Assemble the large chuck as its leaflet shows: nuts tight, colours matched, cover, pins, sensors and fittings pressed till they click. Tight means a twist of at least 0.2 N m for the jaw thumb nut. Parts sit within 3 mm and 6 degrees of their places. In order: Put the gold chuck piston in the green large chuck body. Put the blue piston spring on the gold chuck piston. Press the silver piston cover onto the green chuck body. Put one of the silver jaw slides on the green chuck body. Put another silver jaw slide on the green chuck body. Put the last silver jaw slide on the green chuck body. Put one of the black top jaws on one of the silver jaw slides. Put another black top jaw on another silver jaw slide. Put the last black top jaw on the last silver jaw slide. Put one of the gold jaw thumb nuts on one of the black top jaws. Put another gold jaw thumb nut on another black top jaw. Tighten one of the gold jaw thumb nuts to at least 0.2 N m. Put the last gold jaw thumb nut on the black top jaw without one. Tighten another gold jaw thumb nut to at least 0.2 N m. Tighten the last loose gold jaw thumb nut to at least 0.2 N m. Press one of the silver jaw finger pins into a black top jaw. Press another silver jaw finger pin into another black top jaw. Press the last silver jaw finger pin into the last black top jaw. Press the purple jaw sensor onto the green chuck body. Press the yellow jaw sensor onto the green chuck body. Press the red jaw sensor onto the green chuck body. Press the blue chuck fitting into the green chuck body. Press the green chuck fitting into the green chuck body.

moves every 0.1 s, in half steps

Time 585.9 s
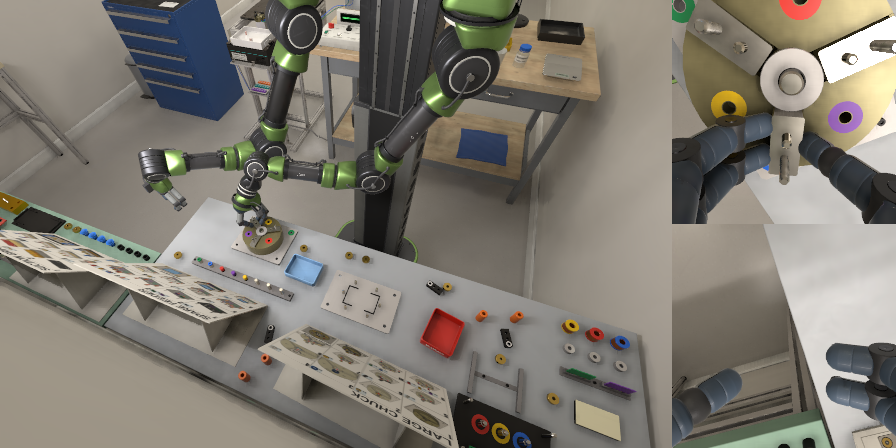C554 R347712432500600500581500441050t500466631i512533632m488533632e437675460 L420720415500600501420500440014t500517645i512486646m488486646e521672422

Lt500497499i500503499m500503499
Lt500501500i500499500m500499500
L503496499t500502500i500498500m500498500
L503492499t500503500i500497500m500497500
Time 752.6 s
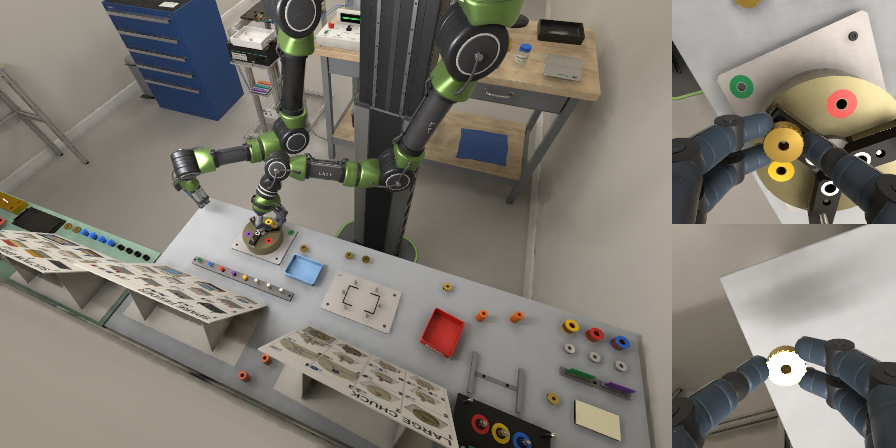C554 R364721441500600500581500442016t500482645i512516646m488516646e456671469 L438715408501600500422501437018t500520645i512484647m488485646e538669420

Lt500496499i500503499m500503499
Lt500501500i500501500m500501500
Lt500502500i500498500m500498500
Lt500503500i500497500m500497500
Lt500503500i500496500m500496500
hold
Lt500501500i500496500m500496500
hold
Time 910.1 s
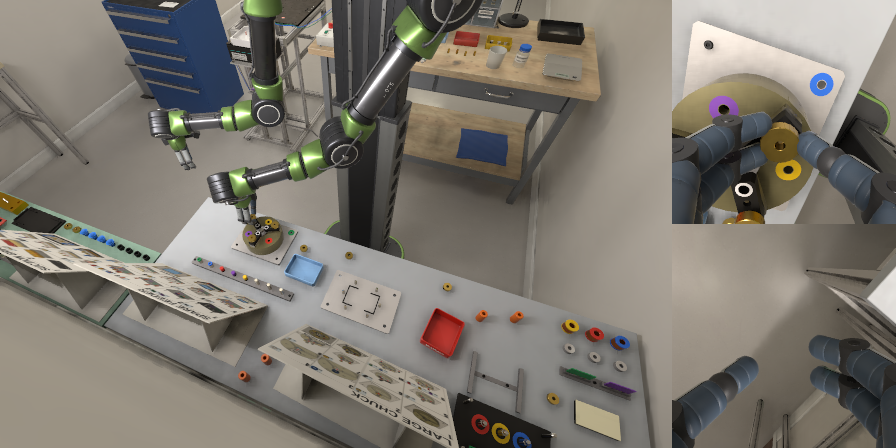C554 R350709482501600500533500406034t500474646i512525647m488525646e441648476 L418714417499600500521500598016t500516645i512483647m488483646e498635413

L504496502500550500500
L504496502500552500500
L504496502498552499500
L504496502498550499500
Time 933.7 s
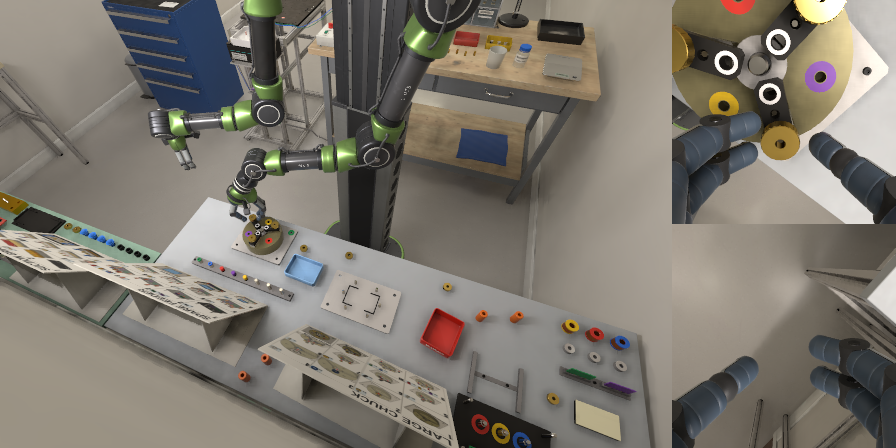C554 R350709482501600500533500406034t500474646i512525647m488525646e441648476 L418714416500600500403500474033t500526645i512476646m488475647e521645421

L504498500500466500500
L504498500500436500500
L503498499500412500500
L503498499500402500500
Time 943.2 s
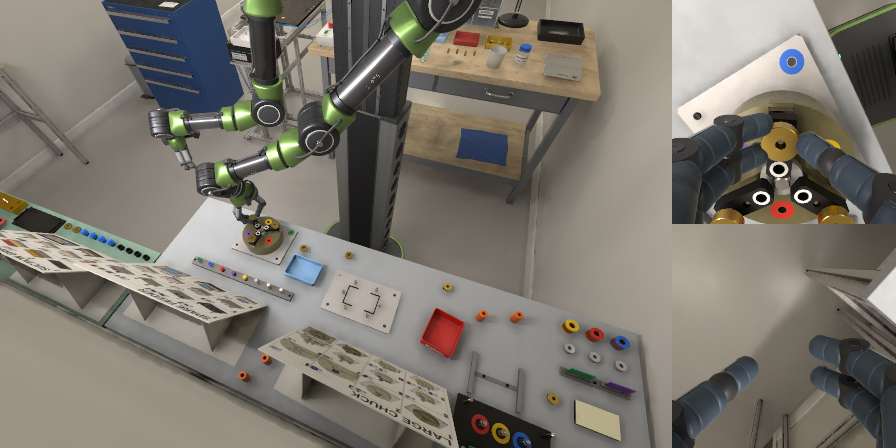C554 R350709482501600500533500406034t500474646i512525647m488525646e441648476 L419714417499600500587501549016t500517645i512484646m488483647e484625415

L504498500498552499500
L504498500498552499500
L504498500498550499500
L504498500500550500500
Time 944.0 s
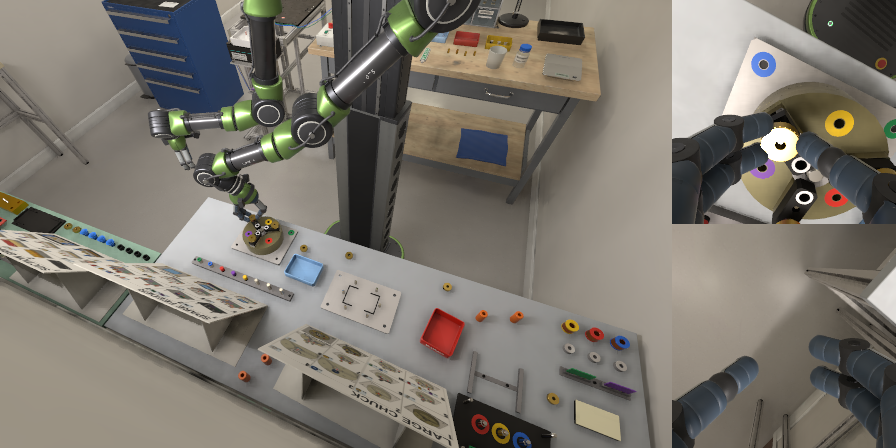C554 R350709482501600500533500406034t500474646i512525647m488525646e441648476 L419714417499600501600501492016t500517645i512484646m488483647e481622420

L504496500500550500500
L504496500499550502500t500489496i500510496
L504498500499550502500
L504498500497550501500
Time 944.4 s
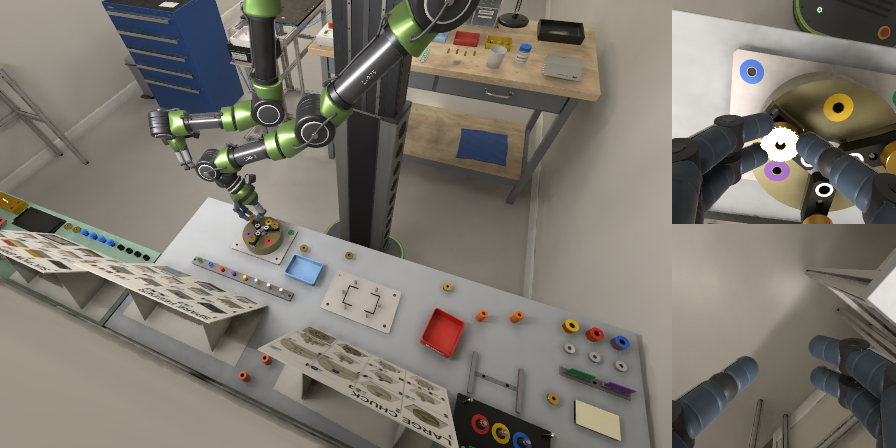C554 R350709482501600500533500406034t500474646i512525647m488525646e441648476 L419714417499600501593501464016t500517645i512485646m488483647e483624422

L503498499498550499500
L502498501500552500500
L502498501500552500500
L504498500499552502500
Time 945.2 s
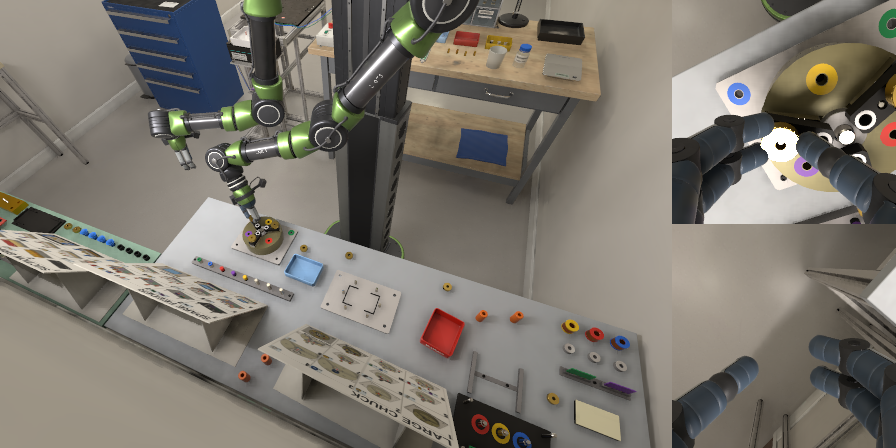C554 R350709482501600500533500406034t500474646i512525647m488525646e441648476 L419714416499600501558501418016t500517645i512485646m488483647e492631425

L503498499499552502500
L502498501499552502500
L502498501499550502500
L502498501499550502500
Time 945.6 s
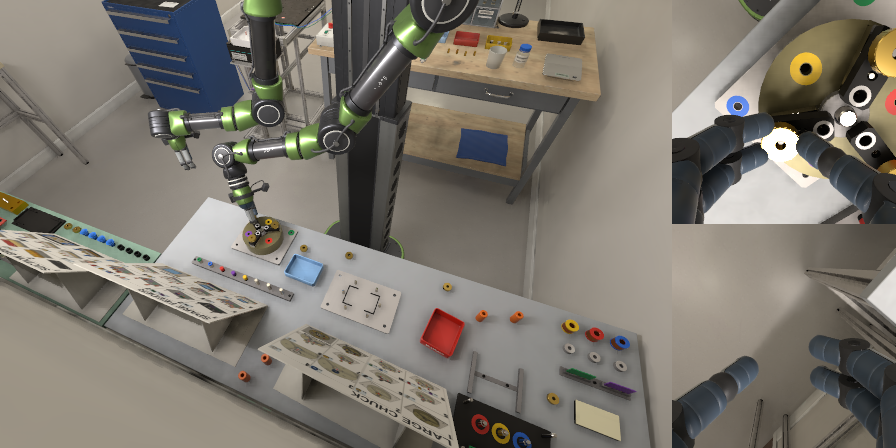C554 R350709482501600500533500406034t500474646i512525647m488525646e441648476 L419714416500600501531501405016t500517645i512485646m488483647e497635425

L502498501499550502500
L503498499499552502500
L503498499500552500500
L503498499500550500500
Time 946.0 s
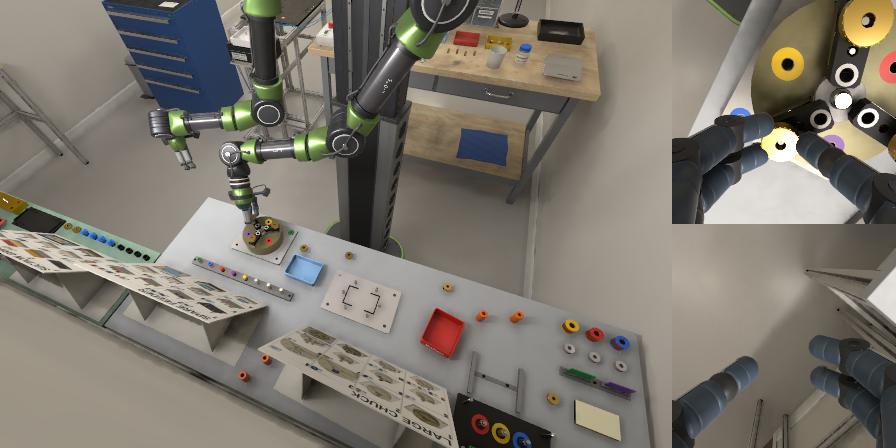C554 R350709482501600500533500406034t500474646i512525647m488525646e441648476 L419714416499600501502501400016t500517645i512485646m488483647e503638425

L502498501499550502500
L502498501499550502500
L502498501499552502500
L502498501499552502500
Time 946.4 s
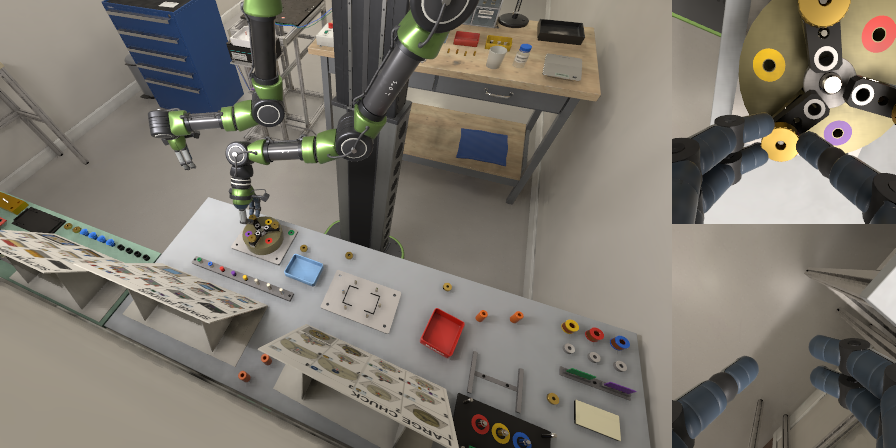C554 R350709482501600500533500406034t500474646i512525647m488525646e441648476 L419714416500600501473501404016t500517645i512485646m488483647e508641425

L502498501499552502500
L502496501499550502500
L502496501500550500500
L502498501500550500500
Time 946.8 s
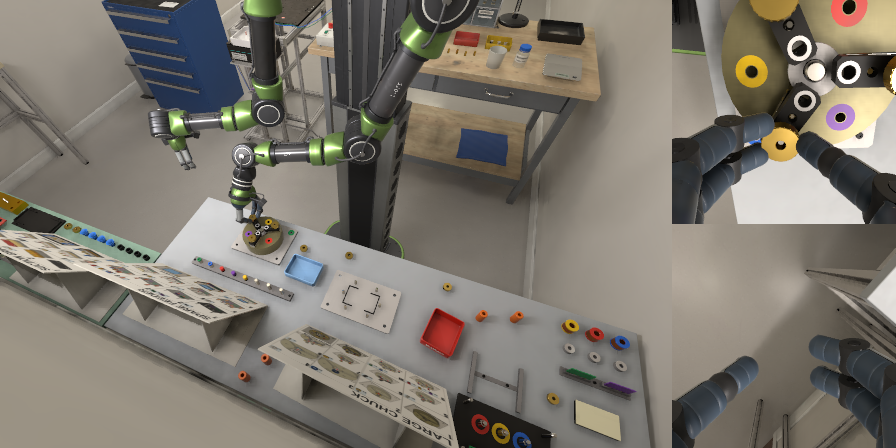C554 R350709482501600500533500406034t500474646i512525647m488525646e441648476 L419714416500600501446500416015t500517645i512485646m488483647e513643424

L502498501499550502500
L502498501499550502500
L502498501499552502500
L502498501500552500500
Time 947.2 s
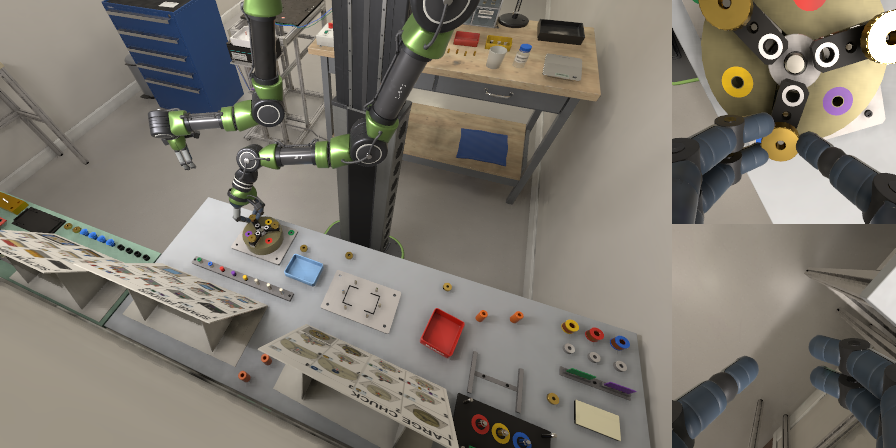C554 R350709482501600500533500406034t500474646i512525647m488525646e441648476 L419714416500600500424500435015t500517645i512485646m488483647e517644423

L502498501499552502500
L502498501499550502500
L502496501499550502500
L502496501500548500500
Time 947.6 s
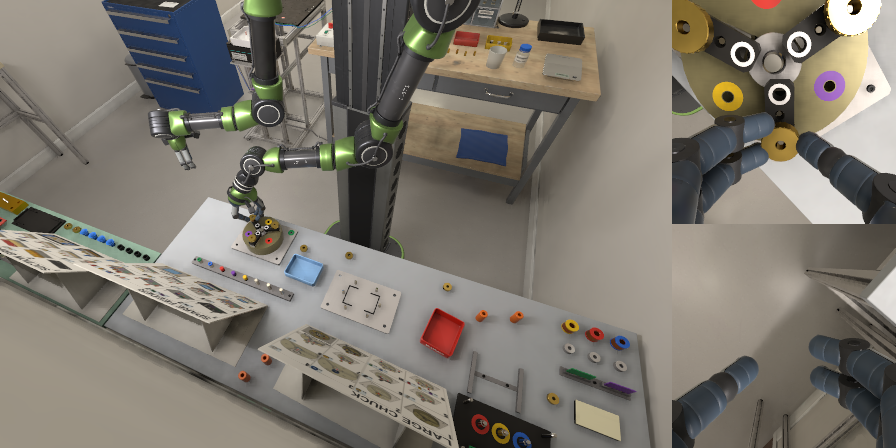C554 R350709482501600500533500406034t500474646i512525647m488525646e441648476 L419714416500600500409500460015t500517645i512485646m488483647e520645422

L502498501502534501500
Li500508497m500512495
hold
L502496501500502500500
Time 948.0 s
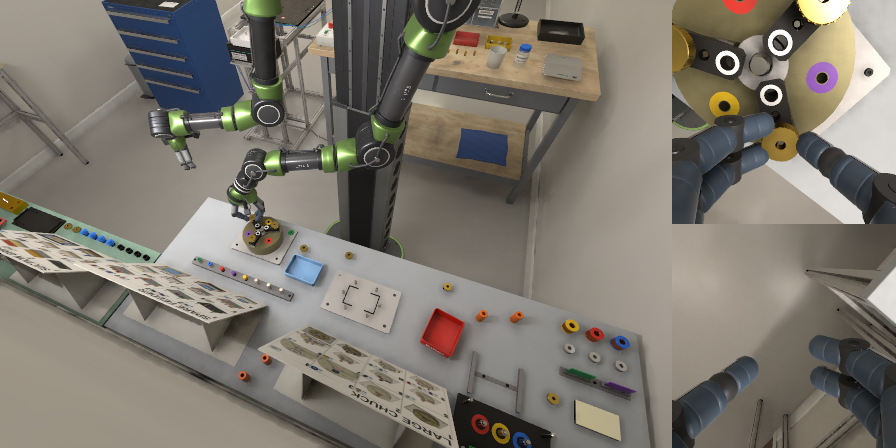C554 R350709482501600500533500406034t500474646i512525647m488525646e441648476 L418714416500600501404500473015t500517645i512485646m488483646e521645421

hold
hold
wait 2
Lt500492497i500506498m500509497
Lt500497499i500502499m500503499
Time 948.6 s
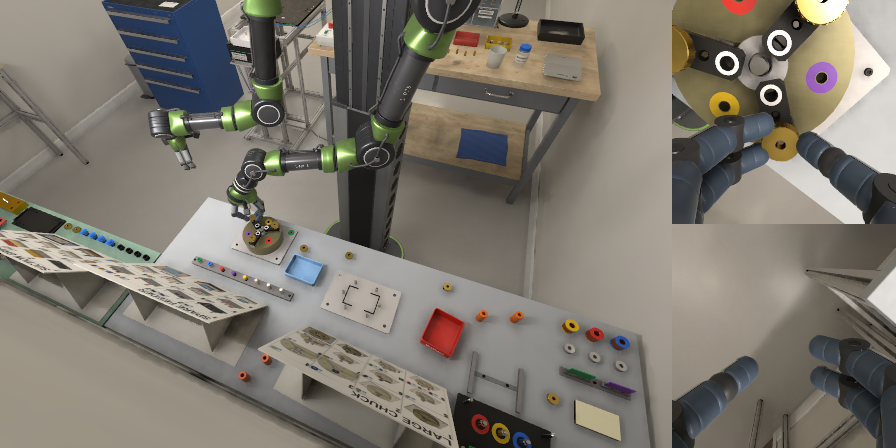C554 R350709482501600500533500406034t500474646i512525647m488525646e441648476 L418714416500600501403500474016t500517645i512485646m488483646e521645421

Lt500501500i500499500m500499500
Lt500502500i500498500m500498500
Lt500503500i500497500m500497500
Lt500504500i500496500m500496500
Lt500505500i500493500m500494500
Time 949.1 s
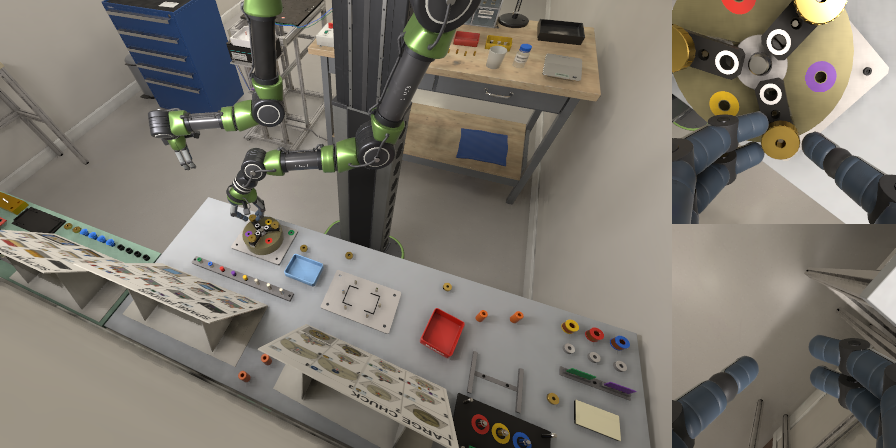C554 R350709482501600500533500406034t500474646i512525647m488525646e441648476 L418714416500600501403500474025t500521645i512480646m488479647e521645421

Lt500504500m500496500
Lt500503500
hold
L504500500500496500500
L504500500500468500500
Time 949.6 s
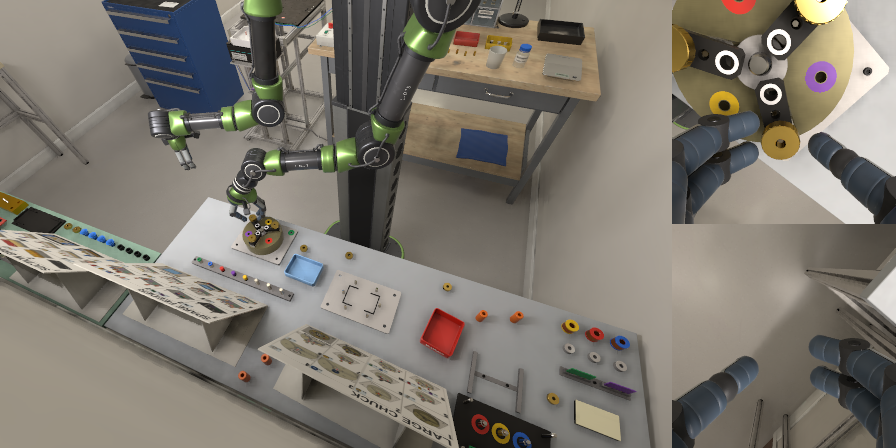C554 R350709482501600500533500406034t500474646i512525647m488525646e441648476 L418714416500600501404500473032t500525645i512475646m488476647e521645421

L504500500500436500500
L504498500500412500500
L503498499500402500500
L503498499500398500500
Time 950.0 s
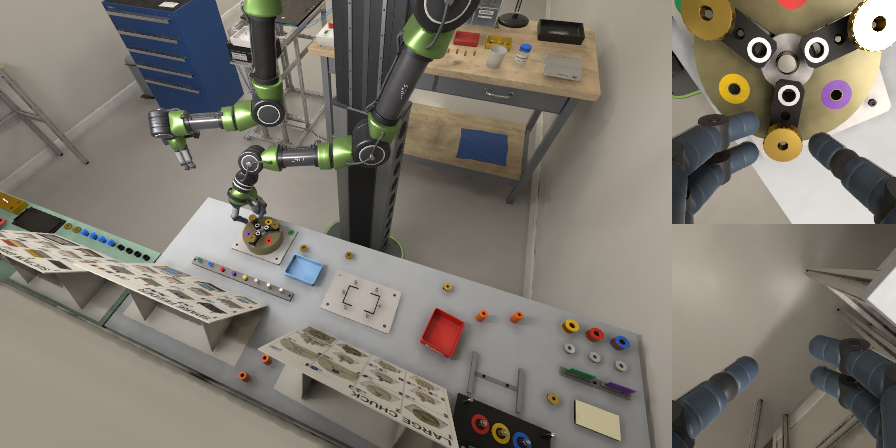C554 R350709482501600500533500406034t500474646i512525647m488525646e441648476 L419714416500600501423501437033t500525645i512475646m488476647e518644422

L503498499497396501500
L504498502498396499500
L504498502498398499500
L504498502500398500500
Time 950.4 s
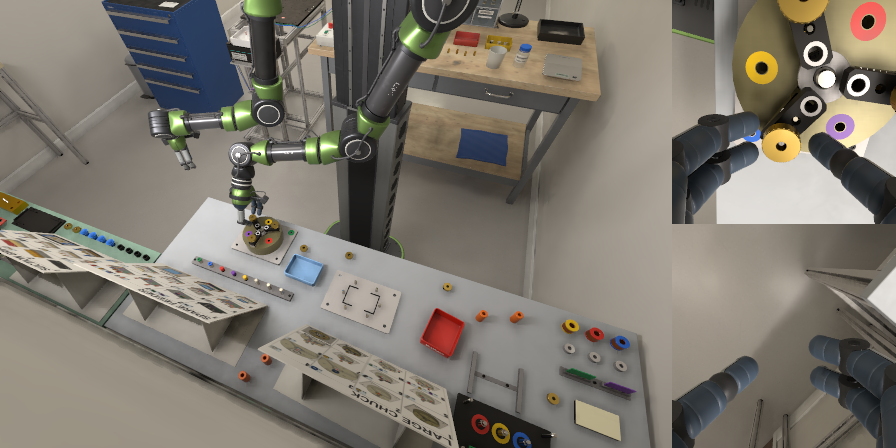C554 R350709482501600500533500406034t500474646i512525647m488525646e441648476 L419714416500600501471501404033t500525645i512475646m488476647e509641425

L504498502500398500500
L504496502500398500500
L504496502501398498500
L504496500501398498500
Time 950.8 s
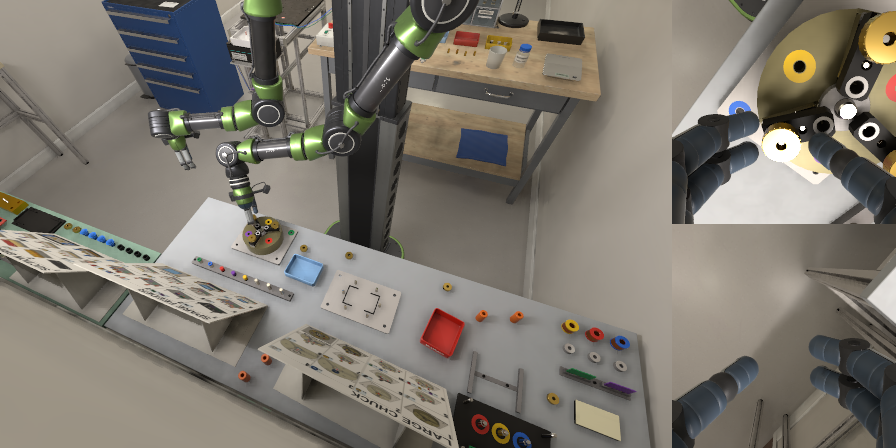C554 R350709482501600500533500406034t500474646i512525647m488525646e441648476 L419714416499600501529501404033t500525645i512475646m488476647e498635425

L503498499501398498500
L503498499499398497500
L504496502501398498500
L504496502501398498500
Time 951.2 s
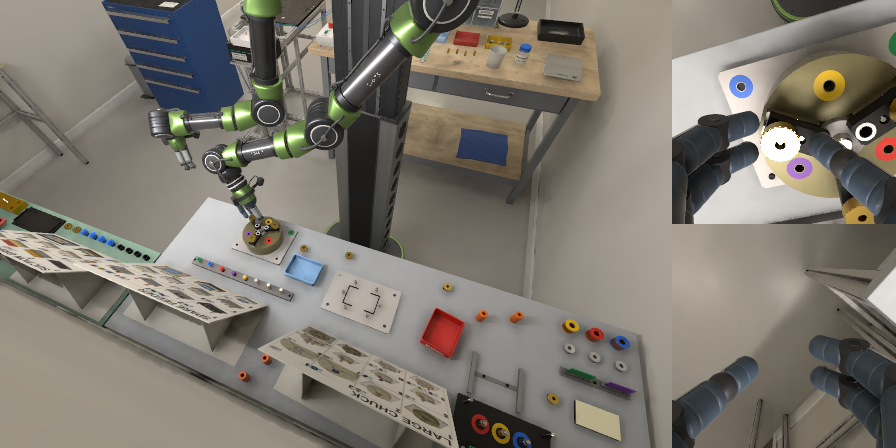C554 R350709482501600500533500406034t500474646i512525647m488525646e441648476 L419714416499600501577501437033t500525645i512475646m488476647e487628424

L504496502501398498500
L504498502501398498500
L504498502501398498500
L504498502501396498500
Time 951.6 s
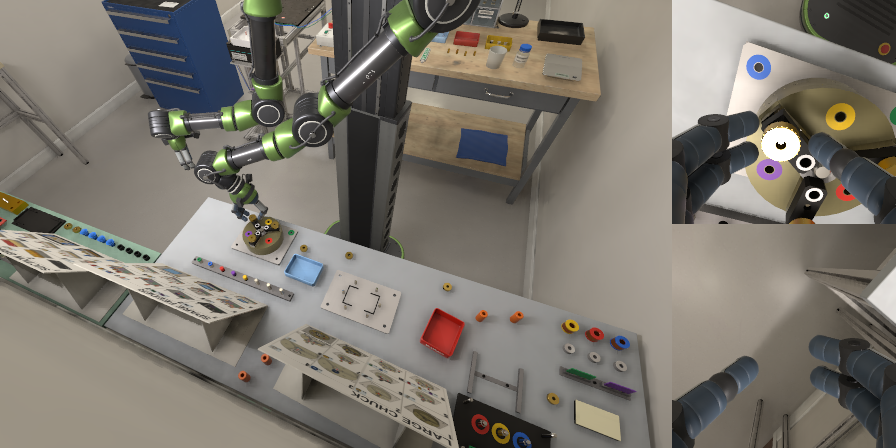C554 R350709482501600500533500406034t500474646i512525647m488525646e441648476 L419714417499600500600501490033t500525645i512475646m488476647e481622420

L504496502501396498500
L502496501502398501500
L502498501502398501500
L504498502502398501500
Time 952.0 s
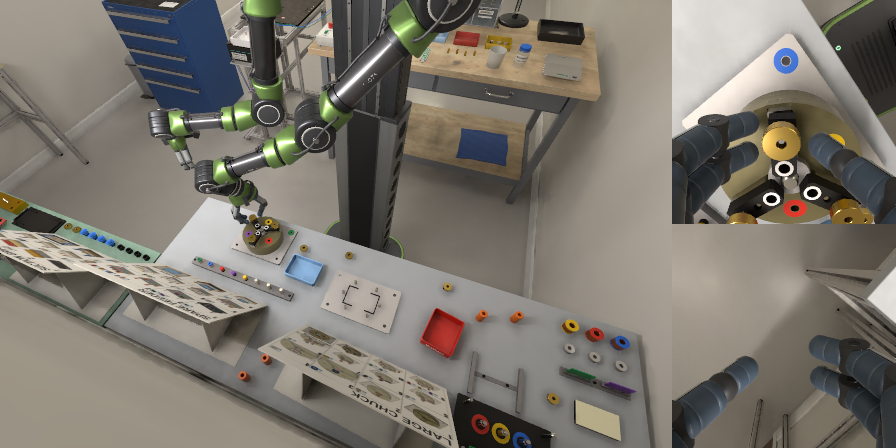C554 R350709482501600500533500406034t500474646i512525647m488525646e441648476 L419714417499600500588501547033t500525645i512475646m488476647e483624416

L502498501502398501500
L504498502502398501500
L502498501503398499500
L502498501503398499500
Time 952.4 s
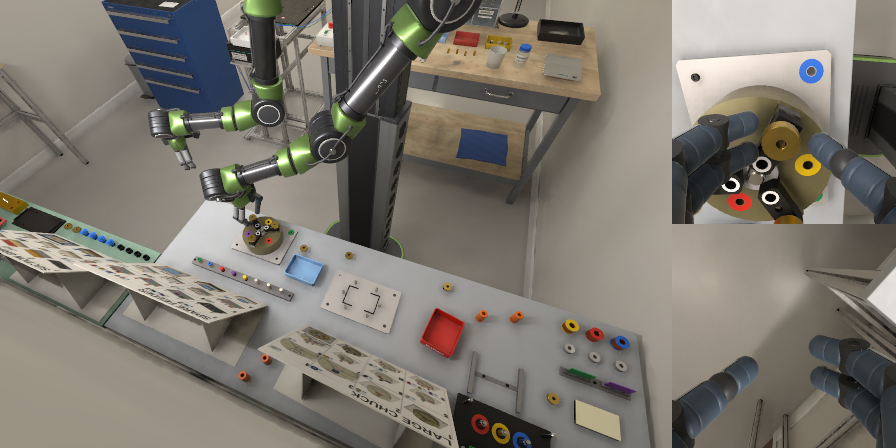C554 R350709482501600500533500406034t500474646i512525647m488525646e441648476 L419714417499600500547501588033t500525645i512475646m488476647e492631413

L502498501502398501500
L503500499500398500500
L504500500500398500500
L503498499502398501500
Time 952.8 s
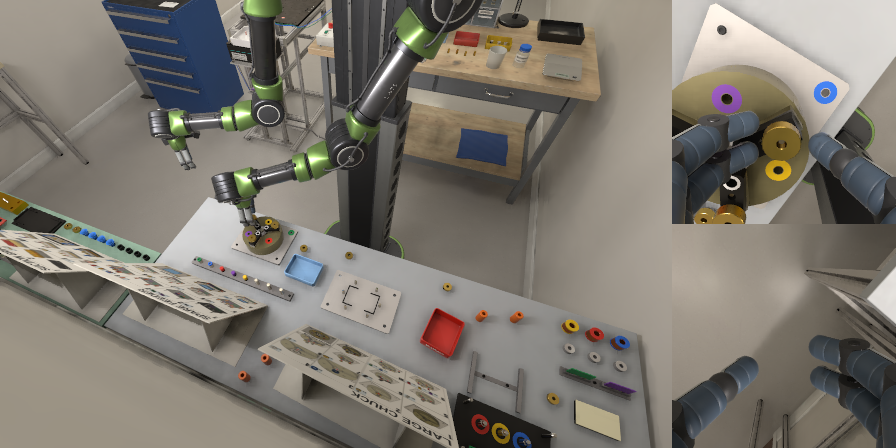C554 R350709482501600500533500406034t500474646i512525647m488525646e441648476 L418714417500600499490501599033t500525645i512475646m488476647e503638414

L502498501502398501500
L503498499501398503500
L502498501501402503500
L502498501501430503500
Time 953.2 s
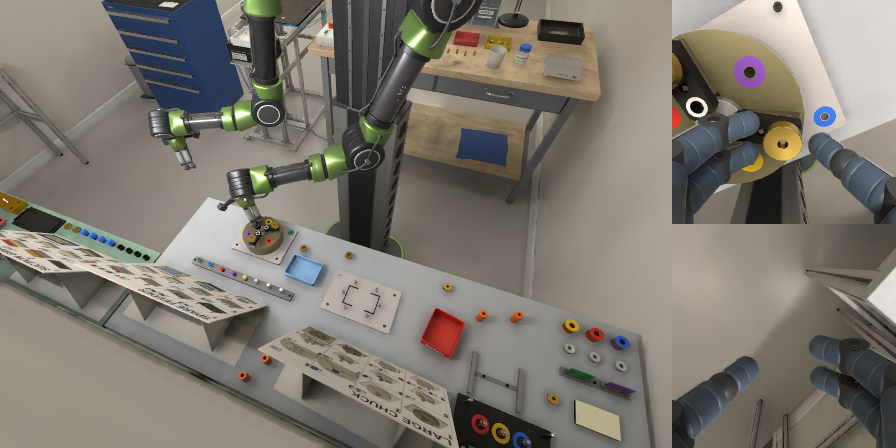C554 R350709482501600500533500406034t500474646i512525647m488525646e441648476 L419714416500600500436500577033t500525645i512475646m488476647e514643416

hold
hold
L504500502500496500500
L504500500
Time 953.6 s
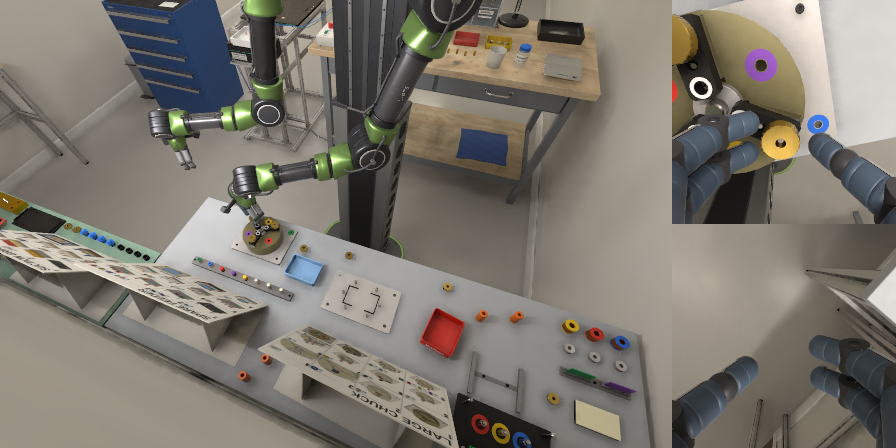C554 R350709482501600500533500406034t500474646i512525647m488525646e441648476 L418714417499600501425499566033t500525645i512475646m488476647e516644417

hold
hold
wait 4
L503500499i500501500m500501500
L503502499t500496499i500504499m500505499
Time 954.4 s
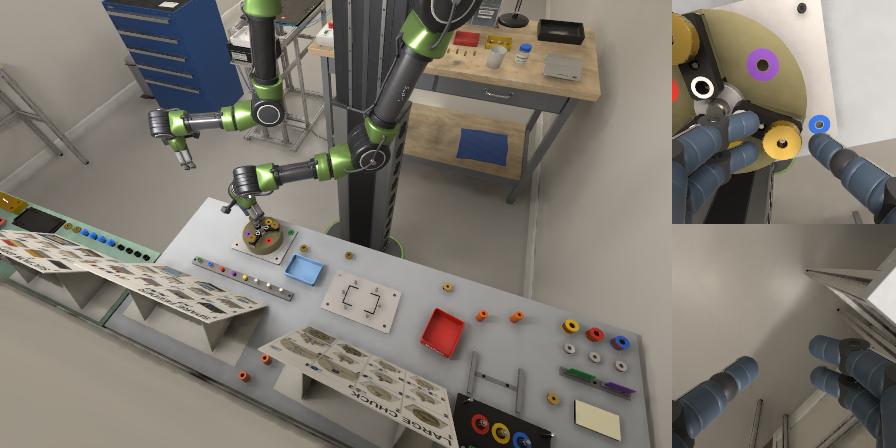C554 R350709482501600500533500406034t500474646i512525647m488525646e441648476 L419714416500600501424499565032t500525645i512476646m488476647e517644417

Lt500499500i500501500m500502500
Lt500495499i500504499m500505499
Lt500499501i500501501m500500501
Lt500498500i500502500m500503500
Lt500502501i500499501m500499500
Lt500501501i500500501
Lt500496500i500505500m500505500
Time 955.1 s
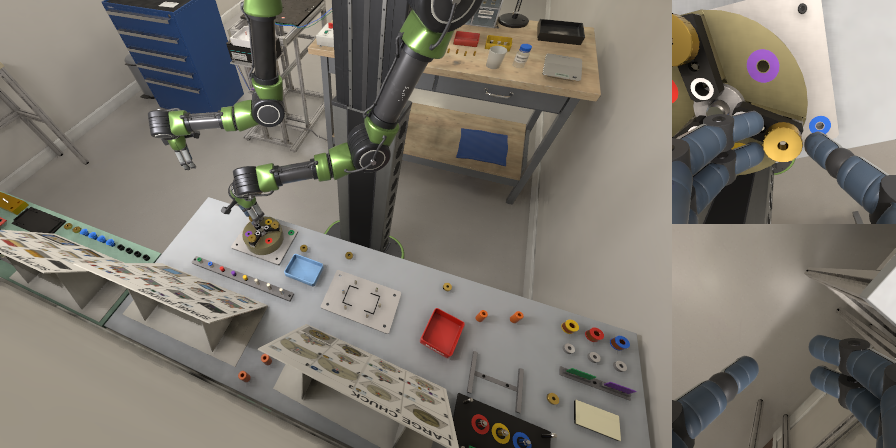C554 R350709482501600500533500406034t500474646i512525647m488525646e441648476 L418715416500600501424499565027t500523646i512478647m488479646e516644417

Lt500495500m500505500
Lt500495500i500506500
Lt500501500i500505500m500501500
Lt500501500i500505500
Lt500494498i500504498m500504498
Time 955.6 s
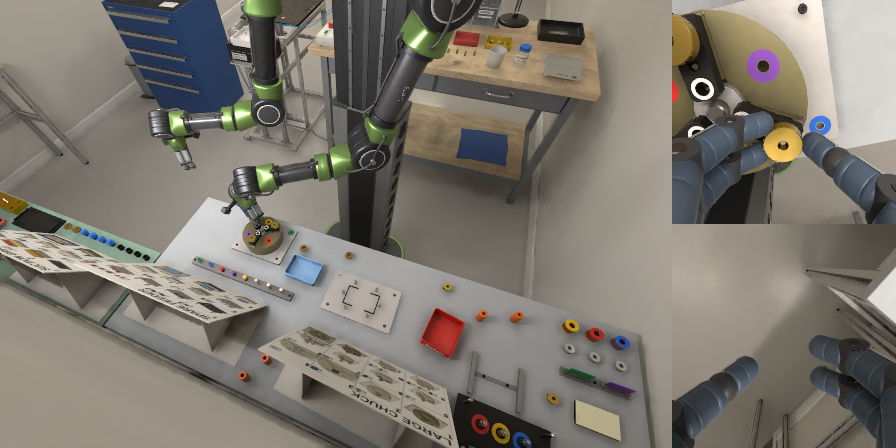C554 R350709482501600500533500406034t500474646i512525647m488525646e441648476 L419714416500600501424499565020t500521646i512484647m488483647e516644417

Lt500485494i500509496m500511496
Lt500481492i500512495m500513495
Lt500483493
hold
Li500512495m500513495
Li500513495m500514495
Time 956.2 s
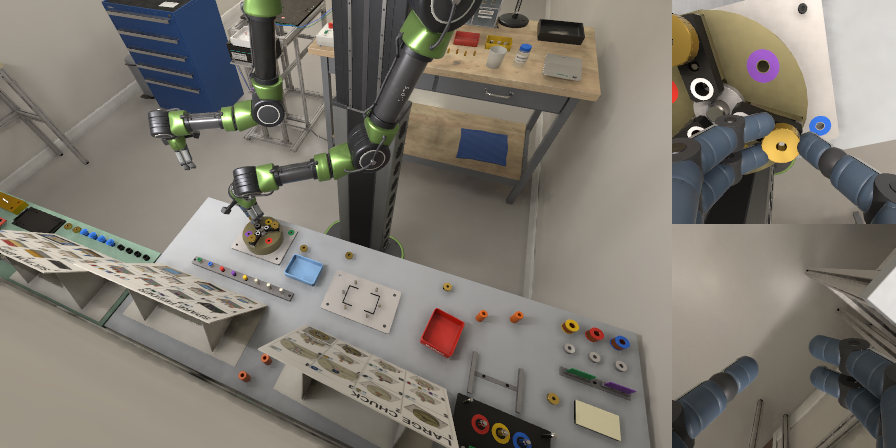C554 R350709482501600500533500406034t500474646i512525647m488525646e441648476 L419715416500600501424499565015t500517644i512485646m488484646e516644417

hold
Lt500483494
Lt500483493i500514494
Lt500482493m500515495
L502498501500502500500t500482492m500516494
L502498501500516500500
L504498502500532500500
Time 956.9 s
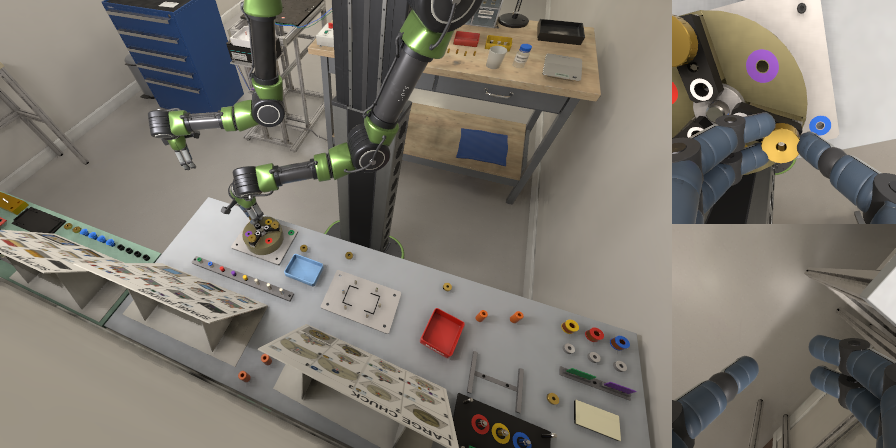C554 R350709482501600500533500406034t500474646i512525647m488525646e441648476 L418715416500600500426500567015t500517644i512485646m488484646e516644417

L504498502499542502500
L504498502499548502500
L504498502500548500500
L504498502500550500500
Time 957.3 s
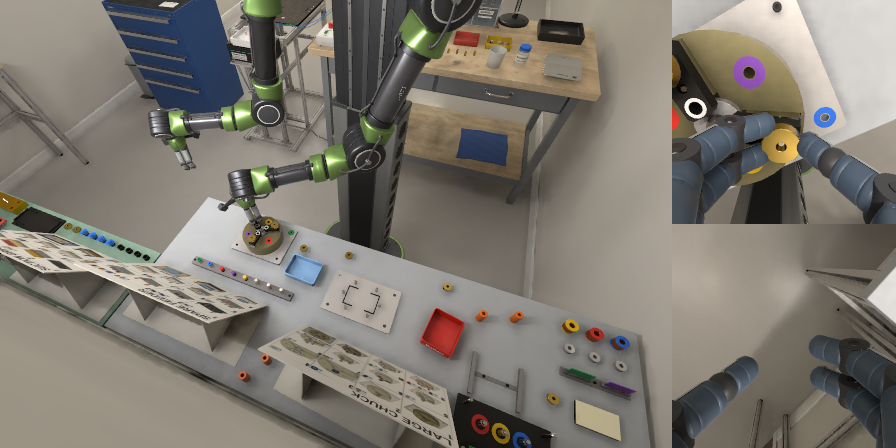C554 R350709482501600500533500406034t500474646i512525647m488525646e441648476 L419715416499600500445500584015t500517644i512485646m488484646e513642416

L503498504500550500500
L503498504500550500500
L504498502500548500500
L504498502500548500500
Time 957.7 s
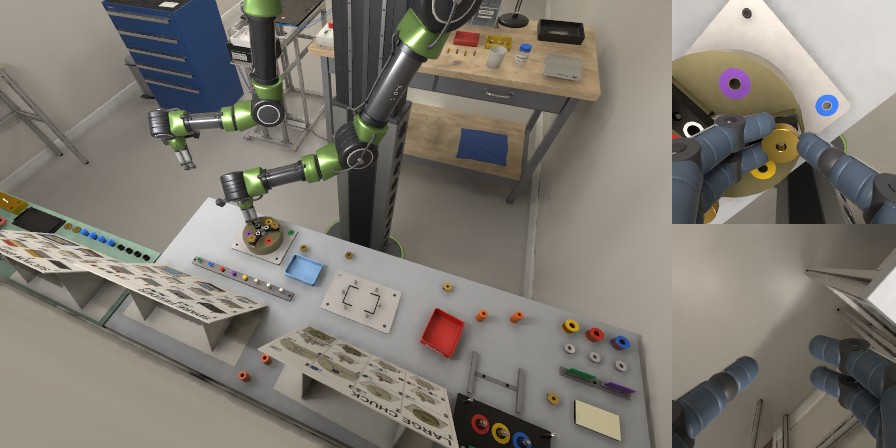C554 R350709482501600500533500406034t500474646i512525647m488525646e441648476 L419715417499600500471500596015t500517644i512485646m488484646e507640414

L504498502500548500500
L504498502500550500500
L504498502500550500500
L504498502500548500500
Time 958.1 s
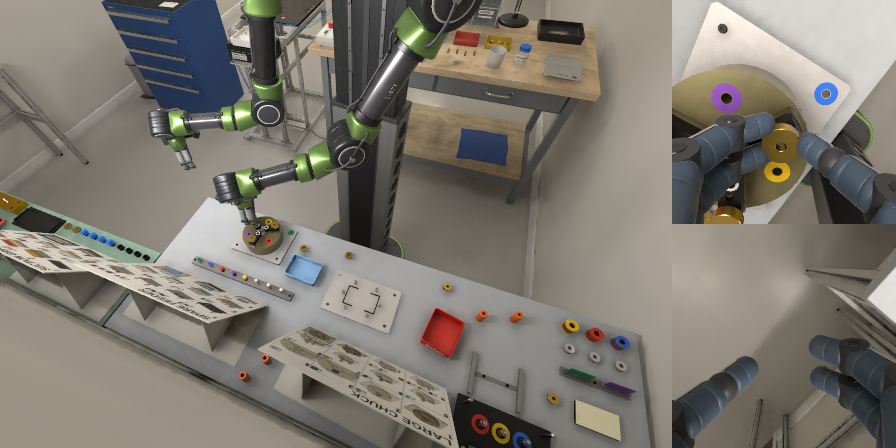C554 R350709482501600500533500406034t500474646i512525647m488525646e441648476 L419715417499600500499500600015t500517644i512485646m488484646e502637413

L504498502500548500500
L504498502500548500500
L504496502501550498500
L506498501501550498500
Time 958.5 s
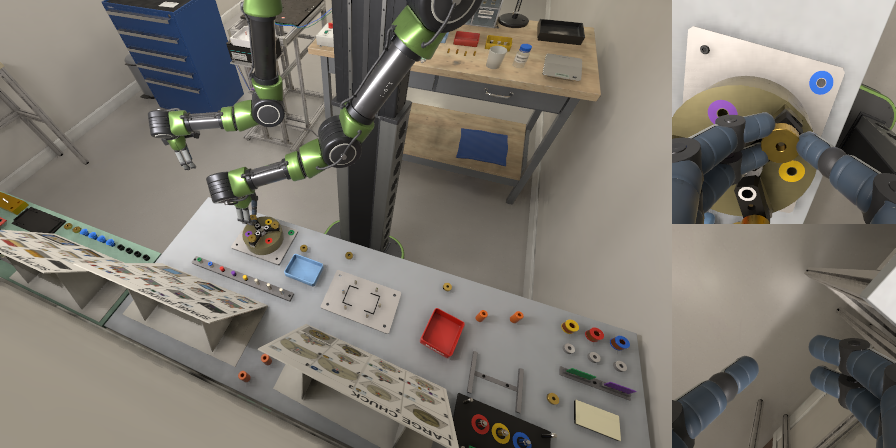C554 R350709482501600500533500406034t500474646i512525647m488525646e441648476 L419715417499600500527500596015t500517644i512485646m488484646e497634413

L506496501500550500500
L506496501500548500500
L504498502500548500500
L504498502500548500500
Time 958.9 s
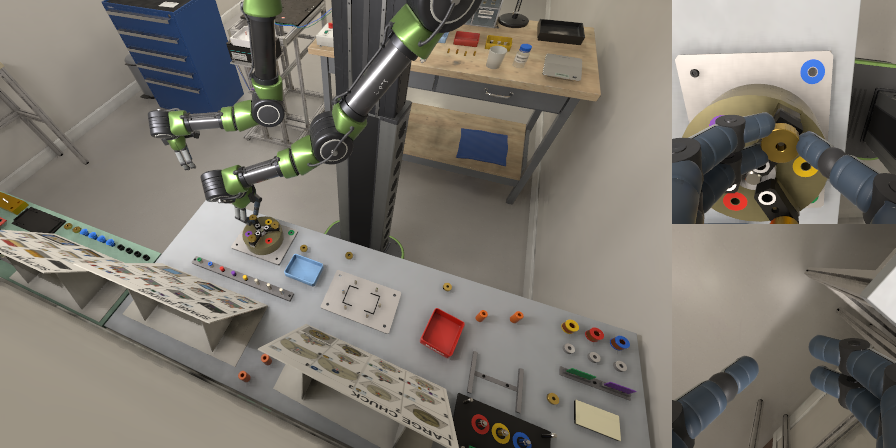C554 R350709482501600500533500406034t500474646i512525647m488525646e441648476 L419715417499600500552500585015t500517644i512485646m488484646e491631413

L504498502500548500500
L506498501500550500500
L506498501500550500500t500483493i500515494m500517493
L506498501500550500500
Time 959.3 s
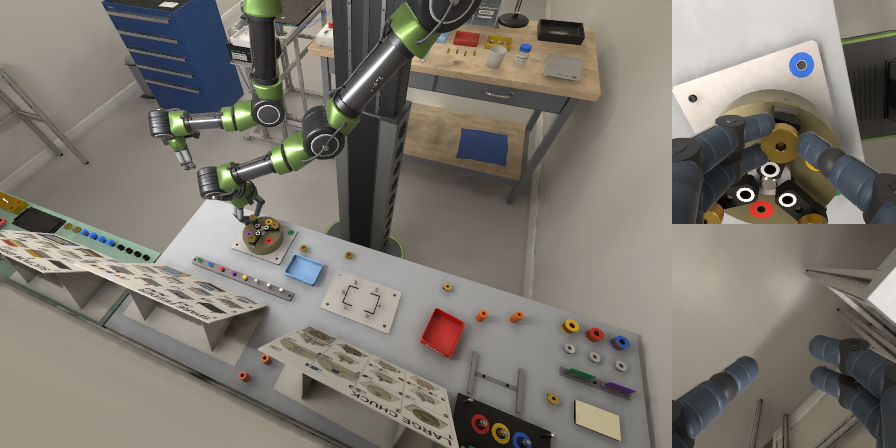C554 R350709482501600500533500406034t500474646i512525647m488525646e441648476 L419715417499600500574501567015t500517644i512485646m488484646e487627414

L506498501498548499500
L504498500498548499500t500481492i500516493m500518492
L506496501498548499500t500480491i500517493m500519492
L506496501500550500500
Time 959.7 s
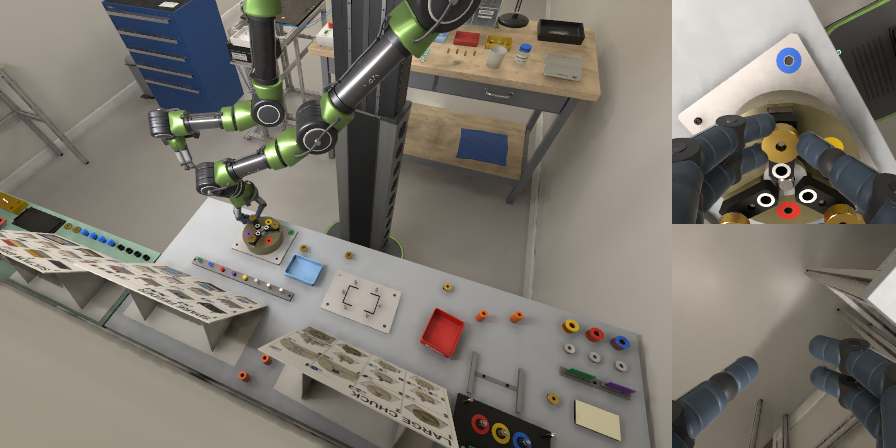C554 R350709482501600500533500406034t500474646i512525647m488525646e441648476 L419715417499600500590501544015t500517644i512486646m488484646e483624416

L506496501500548500500
L504498500500548500500
L504498500500548500500
L504498500500550500500
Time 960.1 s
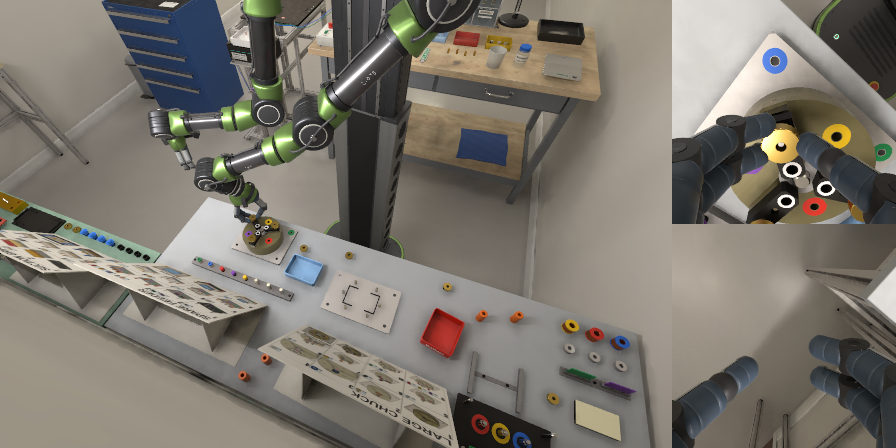C554 R350709482501600500533500406034t500474646i512525647m488525646e441648476 L419715417499600501598501517014t500517644i512486646m488484646e481622418

L504496500498550499500
L504496500498550499500
L504496500498548499500
L504496500500548500500
